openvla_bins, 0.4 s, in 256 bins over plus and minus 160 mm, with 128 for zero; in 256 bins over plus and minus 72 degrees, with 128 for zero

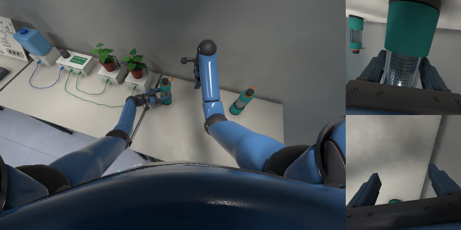R 134 -205 791, -3 31 95, 0 -95 31, 94. L -48 -143 913, 88 -30 38, -45 -80 40, 66. Base. Camera 850, 0 -45 -90

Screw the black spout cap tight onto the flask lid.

128 128 128 128 128 128 254 128 128 128 128 128 128 254 128 128 128
